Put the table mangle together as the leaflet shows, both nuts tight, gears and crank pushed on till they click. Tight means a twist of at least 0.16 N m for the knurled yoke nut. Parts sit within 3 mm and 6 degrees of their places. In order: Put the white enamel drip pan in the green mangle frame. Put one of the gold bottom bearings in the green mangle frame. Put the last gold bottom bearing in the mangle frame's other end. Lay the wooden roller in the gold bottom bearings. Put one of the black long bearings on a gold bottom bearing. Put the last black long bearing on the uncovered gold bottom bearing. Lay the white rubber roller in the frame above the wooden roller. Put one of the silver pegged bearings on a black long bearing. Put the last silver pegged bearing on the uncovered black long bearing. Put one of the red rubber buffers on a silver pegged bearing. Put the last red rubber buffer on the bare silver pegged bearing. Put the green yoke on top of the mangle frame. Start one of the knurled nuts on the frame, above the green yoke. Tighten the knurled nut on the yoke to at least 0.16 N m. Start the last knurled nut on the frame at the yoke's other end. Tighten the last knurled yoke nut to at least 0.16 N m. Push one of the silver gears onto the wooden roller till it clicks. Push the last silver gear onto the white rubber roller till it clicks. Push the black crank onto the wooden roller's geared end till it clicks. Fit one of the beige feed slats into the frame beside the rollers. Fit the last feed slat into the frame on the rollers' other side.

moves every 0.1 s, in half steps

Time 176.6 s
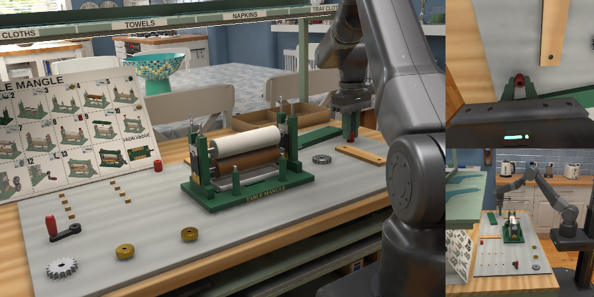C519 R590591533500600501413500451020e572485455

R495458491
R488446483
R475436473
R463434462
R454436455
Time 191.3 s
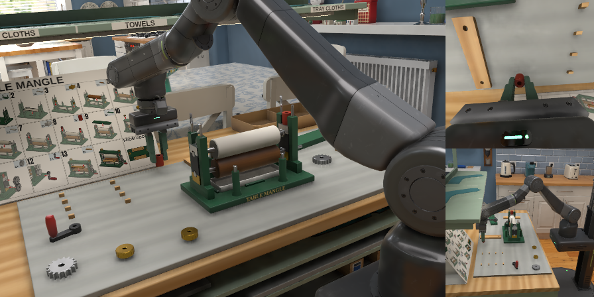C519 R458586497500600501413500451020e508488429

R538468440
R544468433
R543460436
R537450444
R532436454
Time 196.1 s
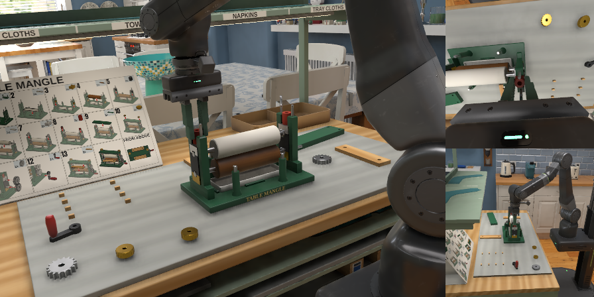C519 R486559453500600501413500451020e539453394

R502502499
R502504499
R502504499
R502504499
R502506499
R502508499
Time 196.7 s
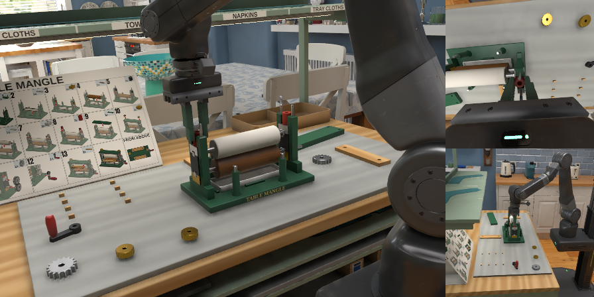C519 R486560453500600501413500451020e539453395

R502500499
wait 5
R502500499500500500514
R502500499500500500512
hold
hold
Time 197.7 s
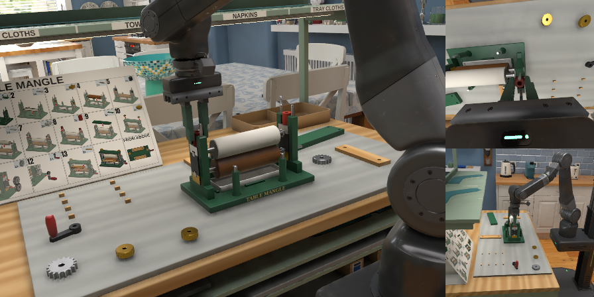C519 R487560453500600501413500451030e539453395

hold
R502498499
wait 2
R502490499
R499482498500500500505
R499468498
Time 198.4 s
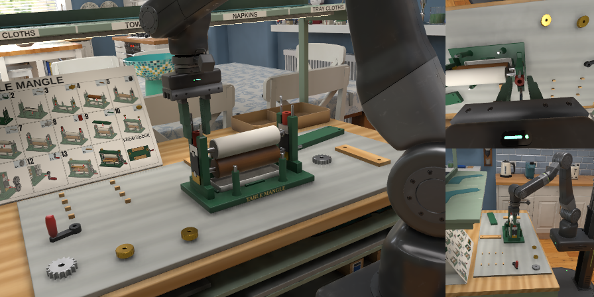C519 R486557453500600500413500451032e539453394

R499454498501500502504
R504442499501502502500
R506438500500504500500
R522446509499508498504
R539458520500514500510
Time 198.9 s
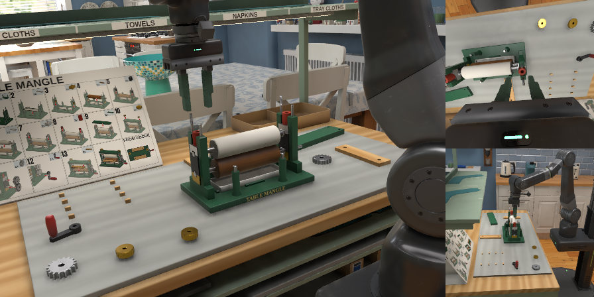C519 R489543454500600501411500455036e545450390

R556476531500524500500
R567490539500532500517
R576498545500534500500
R580498545500536500506
R581500547500538500500
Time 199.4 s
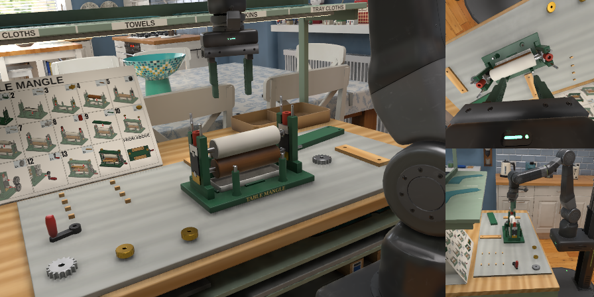C519 R508541466500600500401500484059e552449392

R582502549502538499507
R582502549502538499500
R582500549502538499507
R579500548500538500500
R578498546499538498506
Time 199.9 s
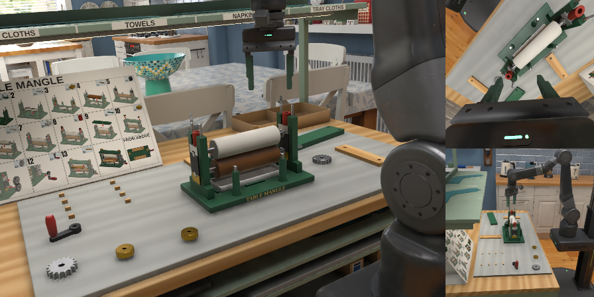C519 R530542479499600500402499520079e556449397

R580496545501538497500
R582496545502536499506
R580502545500536500500
R573512550500536500503
R561526552502532499500
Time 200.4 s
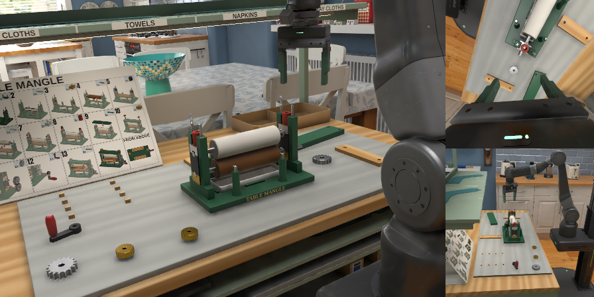C519 R550543493500600501415499552088e560451405

R551540554502528499500
R541556553499524498500
R534568554499522498500
R533570556502522499500
R534568560502522499500
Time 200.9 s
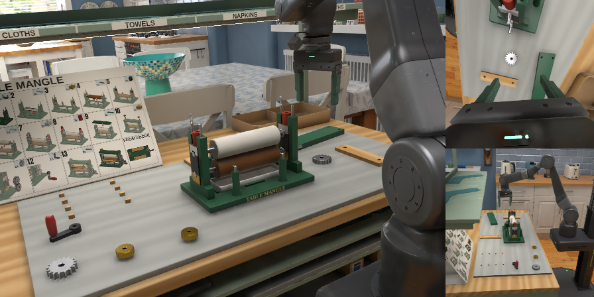C519 R561560508500600500428500570088e560459423

R532566559502520499500
R525562557502518499500
R514552557502516499500
R503546556502512499500
R488538555
